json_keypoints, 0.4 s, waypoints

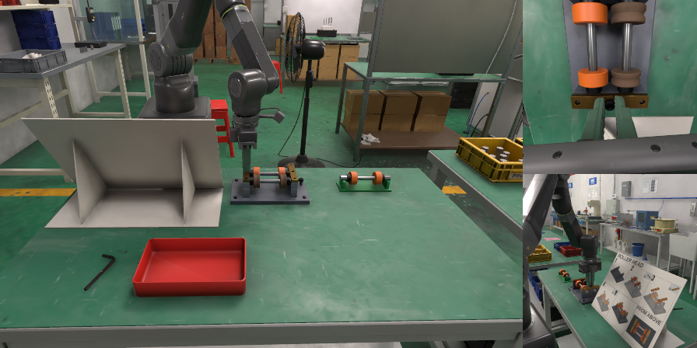R 492 226 89, 0 0 -100, 100 -2 0, 12. Base. Camera 1335 141 504, -88 13 -46, 14 99 2
{"arm": {"points": [491.2, 225.8, 208.7, 475.6, 226.3, 88.6, 507.8, 225.6, 88.8]}, "base": [0.0, 0.0, 0.000]}

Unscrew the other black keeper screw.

{"arm": {"points": [492.2, 225.3, 209.0, 486.4, 217.5, 89.0, 498.2, 233.7, 89.0]}, "base": [0.0, -0.1, 0.000]}
